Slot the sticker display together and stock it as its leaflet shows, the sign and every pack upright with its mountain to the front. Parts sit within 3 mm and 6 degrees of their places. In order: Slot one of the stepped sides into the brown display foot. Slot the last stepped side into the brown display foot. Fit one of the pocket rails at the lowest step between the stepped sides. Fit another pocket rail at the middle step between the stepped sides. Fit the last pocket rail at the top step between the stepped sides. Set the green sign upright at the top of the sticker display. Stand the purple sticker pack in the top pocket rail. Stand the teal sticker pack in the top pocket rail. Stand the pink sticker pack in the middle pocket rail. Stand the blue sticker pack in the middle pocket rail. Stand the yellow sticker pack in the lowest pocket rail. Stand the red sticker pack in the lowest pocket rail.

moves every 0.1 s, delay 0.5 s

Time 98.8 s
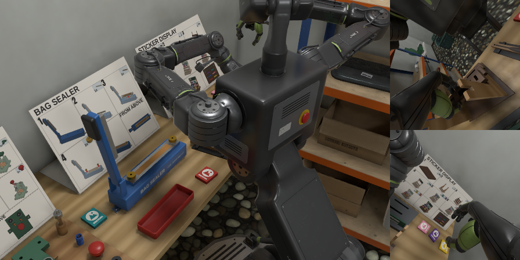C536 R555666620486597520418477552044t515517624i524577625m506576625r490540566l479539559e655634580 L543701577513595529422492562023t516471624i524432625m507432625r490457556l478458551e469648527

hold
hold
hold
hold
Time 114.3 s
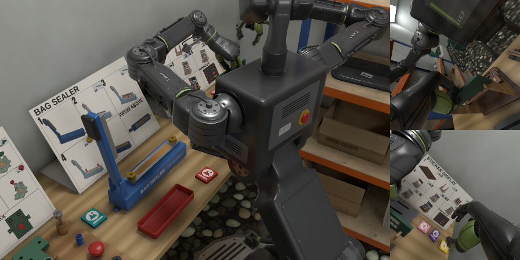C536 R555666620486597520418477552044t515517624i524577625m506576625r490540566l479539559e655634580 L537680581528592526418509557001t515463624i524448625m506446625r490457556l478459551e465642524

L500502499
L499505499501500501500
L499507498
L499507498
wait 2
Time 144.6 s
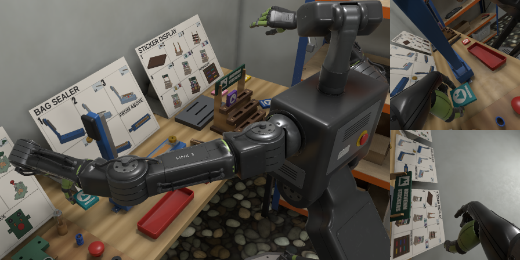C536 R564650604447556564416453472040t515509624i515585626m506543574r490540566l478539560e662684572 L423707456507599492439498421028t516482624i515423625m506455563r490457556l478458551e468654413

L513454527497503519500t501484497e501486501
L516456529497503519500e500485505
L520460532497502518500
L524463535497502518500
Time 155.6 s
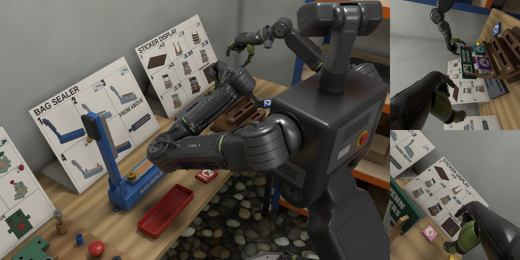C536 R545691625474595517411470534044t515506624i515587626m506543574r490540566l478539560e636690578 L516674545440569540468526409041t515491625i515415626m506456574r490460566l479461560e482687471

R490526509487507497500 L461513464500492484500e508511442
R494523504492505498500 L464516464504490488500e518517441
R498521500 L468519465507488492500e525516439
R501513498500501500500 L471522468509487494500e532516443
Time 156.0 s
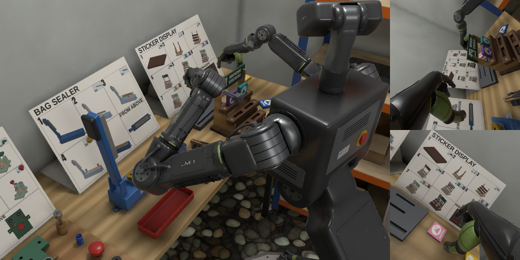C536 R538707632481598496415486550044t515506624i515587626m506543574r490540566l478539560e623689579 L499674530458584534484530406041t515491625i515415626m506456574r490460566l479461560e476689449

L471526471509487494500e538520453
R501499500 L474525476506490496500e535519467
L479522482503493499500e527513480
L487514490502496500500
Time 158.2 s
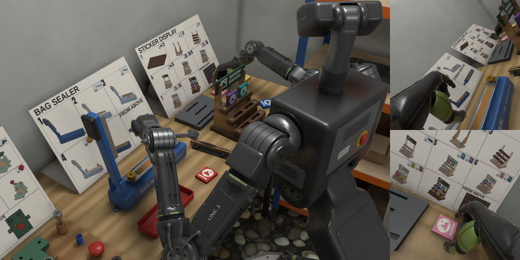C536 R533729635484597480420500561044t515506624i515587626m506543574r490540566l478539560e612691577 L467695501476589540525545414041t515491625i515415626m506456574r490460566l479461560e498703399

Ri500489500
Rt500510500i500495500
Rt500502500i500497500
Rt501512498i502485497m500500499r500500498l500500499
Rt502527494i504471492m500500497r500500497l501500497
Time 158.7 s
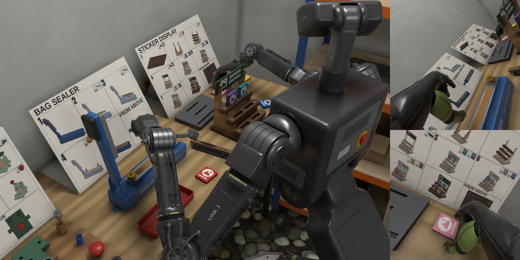C536 R533731635484597480420500561043t515506624i515586626m506543574r490540566l478539560e612691576 L467695501476589540525545414041t515491625i515415626m506456574r490460566l479461560e499703399

Rt503537489i505464487
R501500499t502534491i503469490m500500497r500500497l501501497
Rt502532492m500500497r500500497
R501499500t504529493i499471491m500500497r500500497l500500498
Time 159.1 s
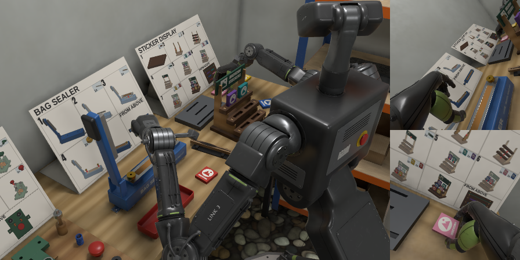C536 R533731635484597480420500561030t515514625i515577626m506543574r490540566l478539560e612691576 L467695501476589540525545414041t515491625i515415626m506456574r490460566l479461560e499703399

R501493500t503524495i502476494m500500497r500500497l500500498
R501486500t502518497i502482496m500500497l500500498
R501483500t501513498i501486498m500500497r500501497l500501498
R501485499t500510499i501489499m500500497l500501498
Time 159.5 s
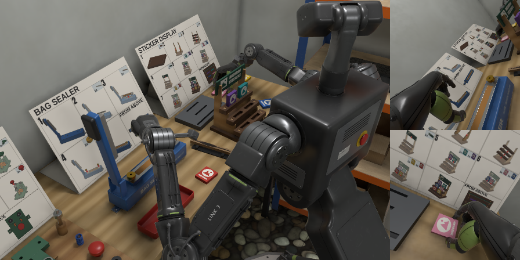C536 R533731635484597480420500561028t514516624i517574625m506543570r490540562l479540556e612691576 L467695501476589540525545414041t515491625i515415626m506456574r490460566l479461560e498703399

R501490499t500509499i501491499m500501498r500501498
R501496500t500508499m500501498r500501499l500501499
Rm500501499
Rt500510499r500501499
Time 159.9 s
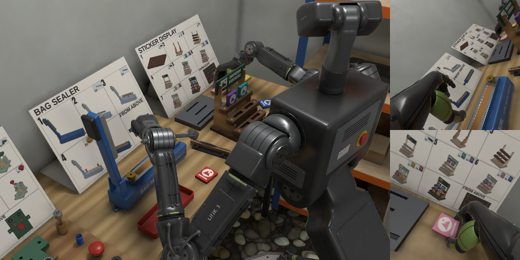C536 R533728635484597480420500561028t516515624i515574625m506543566r490540559l479540553e612691577 L467695501476589540525545414041t515491625i515415626m506456574r490460566l479461560e498703399

Rt500511499i501489498r500501499
Rt501512499i502488498r500501499
hold
Rt501513498i502488498
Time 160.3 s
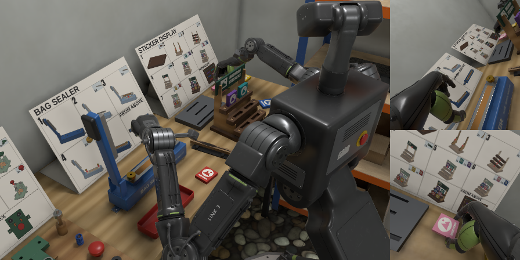C536 R533725635484597480420500561030t516514624i514575626m506544563r490541557l478541551e612690577 L467695501476589540525545414041t515491625i515415626m506456574r490460566l479461560e499703399

Rt500514498i501487497
R500498499
hold
Rt501516497i502485497
Rt501517497i502483497
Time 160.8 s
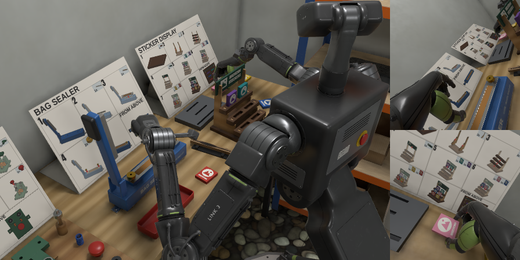C536 R533725635484597480420500561030t515514624i515575626m506545563r490542556l478542551e612690577 L467695501476589540525545414041t515491625i515415626m506456574r490460566l479461560e499703399

Rt501518497
R500492496500501502500 L503493504501499499500t500504500i500497500
R498481488499504505500t501516498 L507484513503498496500
R496470481499505510500t501515498i502484497 L510475521506498494500t500503500
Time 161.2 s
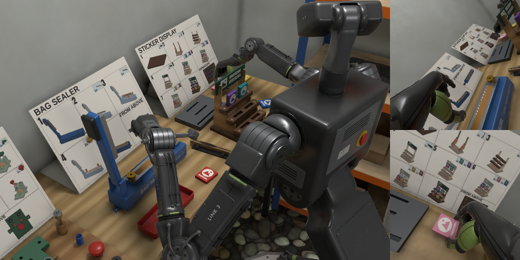C536 R533725635484597480420500561030t515515624i515575625m506545563r490542556l478542551e612690577 L467695501476589540525545414041t515491625i515415626m506456574r490460566l479461560e499703399

R493461475499506514500i502485497 L513468527508498493500
R492456471499505517500t501514498i502486497 L516464530508499494500
R492456470499504518500 L518463530507499495500
R492457469499502518500 L520463529506499496500
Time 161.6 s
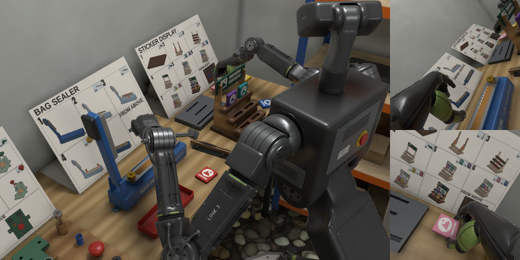C536 R533724634483596480421499561029t515515624i515575625m506545563r490542556l478542551e613690577 L468694502476589540526545415042t515492625i515414626m506456574r490460566l479461560e498703400

R492458469499501518500t501515498 L521462527505500496500
R491457469499500519500t501516498i502485497 L523461525505501497500e486487553
R490458470499499519500 L524461523504501499500
R490458470499498518500 L525462522504501499500
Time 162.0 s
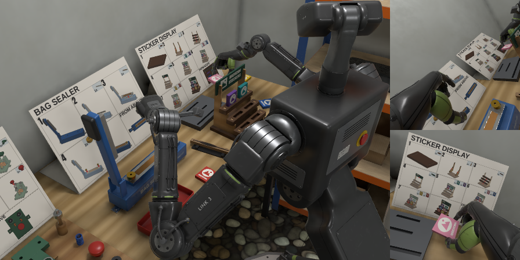C536 R529708624463591481428485568029t515515624i515574625m506545563r490542556l478542551e620696574 L473681513483586548532551420046t515495625i515412626m506456574r490460566l479461560e489703414

R491458469499497518500 L525462522503501499500
R492459469499498519500 L525461522503501500500
R490461468499498519500 L526460521503501500500
R488461468498498519500 L526459521503501499500
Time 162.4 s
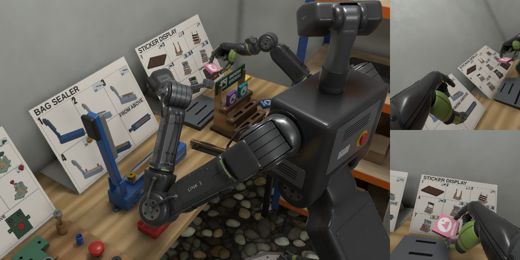C536 R524689611439577482436467570029t515515624i515574625m506545563r490542556l478542551e623702570 L482665526488583555536555424046t515495625i515412626m506456574r490460566l479461560e481698436

R487461469498498518500 L525459521503501499500
R489465473499499516500 L522461523503501499500
R491472478499500513500 L521465527504501499500
R495483485499500508500 L519475527503500499500
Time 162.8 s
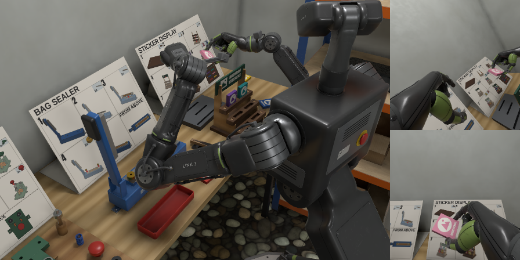C536 R520671598421558479446451569029t515515624i515574625m506545563r490542556l478542551e620707565 L493649536490580559535558427046t515495625i515412626m506456574r490460566l479461560e477687458

L515487523502500499500e504483512
R500498498 L509494515502500499500e499488502
L503498505e498496499
hold
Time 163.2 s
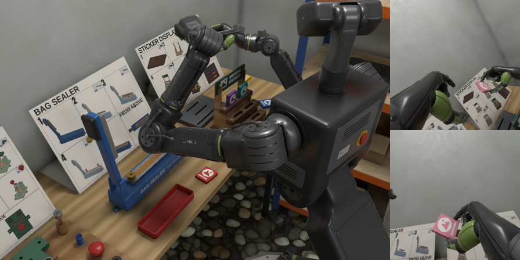C536 R514653585409534476459440569029t515515624i515574625m506545563r490542556l478542551e611711559 L503631547492578562535560428046t515495625i515412626m506456574r490460566l479461560e479672477

hold
hold
hold
hold
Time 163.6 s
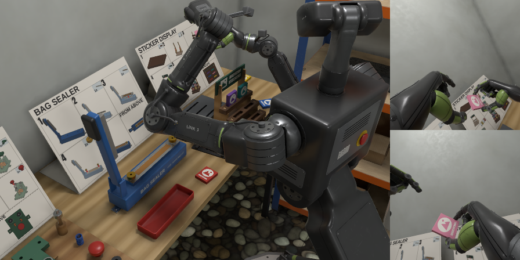C536 R512649582407528476463438569029t515515624i515574625m506545563r490542556l478542551e607712556 L510624557493577564536562430046t515495625i515412626m506456574r490460566l479461560e482663484

L500499499
hold
hold
hold
L499509508500499500500
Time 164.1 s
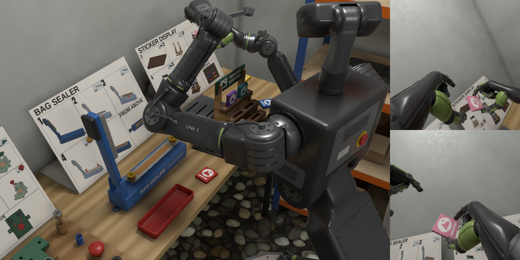C536 R512649582407528476463438569029t515515624i515574625m506545563r490542556l478542551e607712556 L510624557493576565536562430046t515495625i515412626m506456574r490460566l479461560e482663484

L498519517500499501500
L498526524500499501500
L497529527501499501500
L497527523501499501500
L498522517e500509495
Rt502516498i501485497 L499517514e495501492
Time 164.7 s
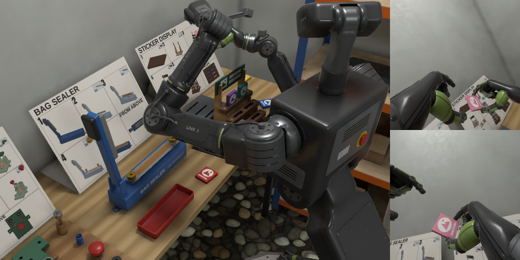C536 R512649582407528476463438569029t515515624i515574625m506545563r490542556l478542551e607712556 L509627560493576564537562431046t515495625i515412626m506456574r490460566l479461560e482664484

L498515511e497502494
L499509506
hold
hold
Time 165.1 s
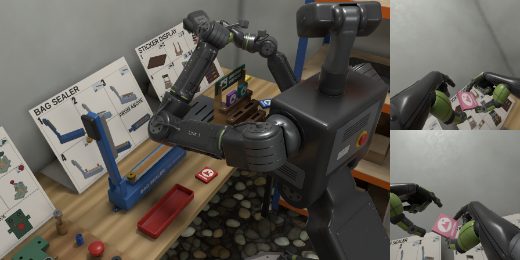C536 R512649582407528476463438569029t515515624i515574625m506545563r490542556l478542551e607712556 L508639571491576564537563431046t515495625i515412626m506456574r490460566l479461560e485673484

hold
Rt501515498i502486498
hold
L500498499
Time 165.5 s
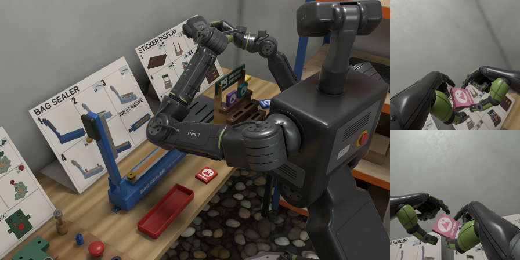C536 R512649582407528476463438569029t516515624i515574625m506545563r490542556l478542551e607712556 L507645575491576565537563431046t515495625i515412626m506456574r490460566l479461560e484674482

hold
Rt501513498i501487497
Rt501512499i501488498
hold
Lt500495500i500505500
Rt500514498 Lt500489500i500511500
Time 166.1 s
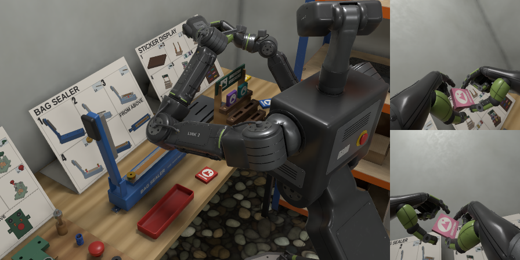C536 R512649582407528476463438569029t516515624i515574626m506545563r490542556l478542551e607712556 L507644575491576565537563431046t515495625i515412626m506456574r490460566l479461560e484674482

Lt500489500i500511500
Lt500491500i500504500
Rt501512499 Lt500502500i500501500
Lt501491499i501511498m500500499r500500499l500499499
Rt500510499i501488498 Lt502475494i503527493m500500497r500500497l500500498
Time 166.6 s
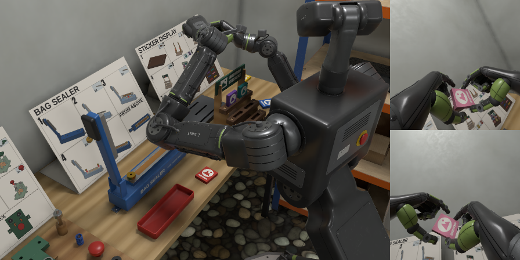C536 R512649582407528476463438569030t516514625i515574625m506545563r490542556l478542551e607712556 L507644575491576565537563431044t515494625i515413626m506456574r490460566l479461560e484674482

Ri501489498 Lt504461488i505537486l501500497
Lt503465490i504533489m500500497r500500497l501500497
Lt502467491i505532490m500500497r500500497
Lt502472494i505527493m500500497r500500497l500500498
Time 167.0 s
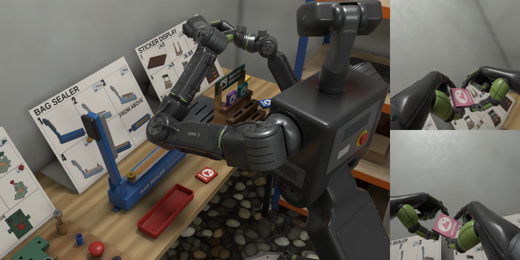C536 R512649582407528476463438569029t515515624i515575626m506545563r490542556l478542551e607712556 L507644575491576565537563431032t515486625i515422626m506456574r490460566l479461560e484674482

Lt501478496i503521496m500500497r500500497l500500498
Lt501484497i503516497m500500497l500499498
Lt501488498i501512498m500500497r500499497l500499498
Lt501491499i501509499m500500497l500499498
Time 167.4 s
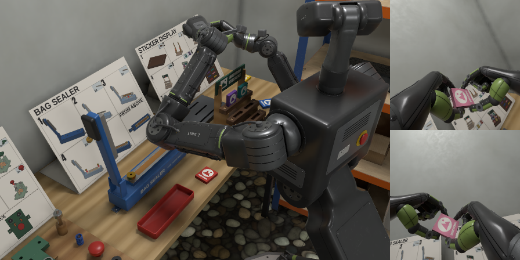C536 R512649582407528476463438569030t515515625i514575626m506545563r490542556l478542551e607712556 L507645575491576564536563431028t515484624i514426625m506456571r490460563l479461557e484674482

Rt500509499i502491499 Lt500492499m500500497
Rt500503500i501497500 Lt500488499i501511498m500499498r500499499l500499499
Rt500499500i500501500 Lt500485498i501514497
Rt500497500i499503500 Lr500499499l500499499
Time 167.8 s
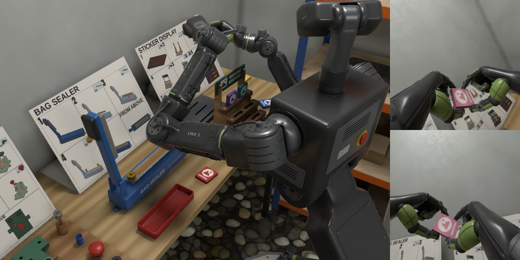C536 R512649582407528476463438569030t515515625i514575625m506545563r490542556l478542551e607712556 L507644575491576565537563431029t515485624i515425625m506456567r490460559l479461554e484674482

Rt500495500i500505500 Lt501484497i502515497r499499499
Rt500487499i500514499m500499505r500500503l500499501 Lt501484498r499499499
Rt500492500i501512500m500498507r500499504l501498505 Lr500499499
Ri500507500m500499507r500500505l500499504 Lt501483498i501515497
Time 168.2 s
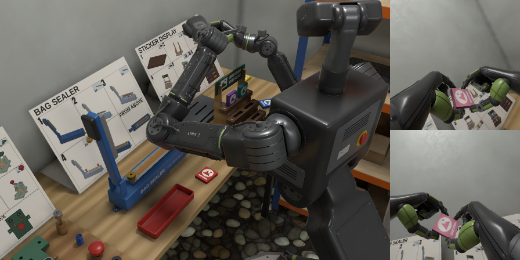C536 R512649582407528476463438569030t516515625i515575626m506545563r490542556l478542551e607712556 L507644575491576565537563432030t515486624i515425625m506456563r490459557l479459552e484674482

R503498499i500501500m500500506r500499504l500499503 Lr500499500
R513495502r500500503l500500502
R524492506m500501503 Lt502484498
R533490508501500499500r500500502l501500502
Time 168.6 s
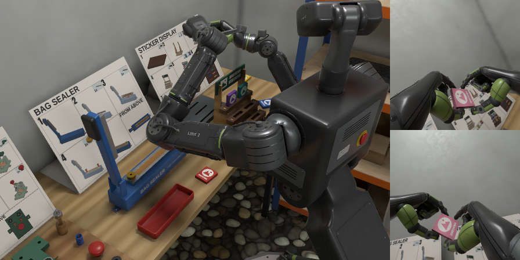C536 R512649582407528476463438569041t515508625i515583626m506544564r490542557l478541552e607712556 L507644575491576565537563431030t514485624i516426625m506455563r490458556l478458551e484674482

R538492510502500498500 Lt501485498i501514498
R541503514505501493500l500500502e537493514
R542513518509502487500r500499501e545490514 L502498498t501486498i502513497
R543518519510502485500e549487512 L507493496497503503500t501487498i502512497
